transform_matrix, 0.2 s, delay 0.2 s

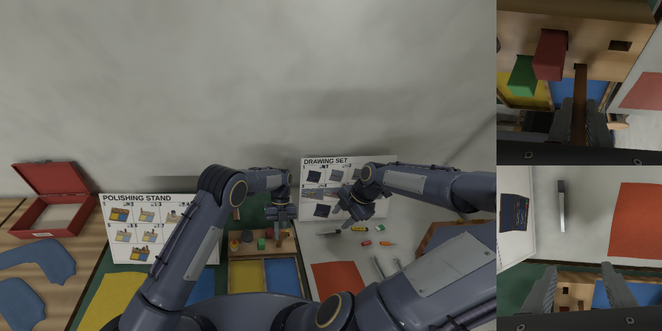R 374 -360 202, -2 14 -99, -99 -16 0, 50. L 362 -151 118, -62 2 -78, -3 -100 0, 15. Base. Camera 54 -8 814, 70 -5 -71, -7 -100 0
right matrix: 0.157 -0.987 -0.022 0.374 -0.977 -0.159 0.145 -0.360 -0.146 -0.001 -0.989 0.202; gripper: 0.050
left matrix: 0.784 -0.028 -0.620 0.362 -0.019 -1.000 0.020 -0.151 -0.620 -0.004 -0.784 0.118; gripper: 0.015
base: 0.000 0.000 0.000

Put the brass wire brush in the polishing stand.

right matrix: 0.157 -0.987 -0.022 0.374 -0.977 -0.159 0.144 -0.360 -0.146 -0.001 -0.989 0.202
left matrix: 0.785 -0.026 -0.619 0.362 -0.021 -1.000 0.016 -0.152 -0.620 0.001 -0.785 0.108; gripper: 0.010
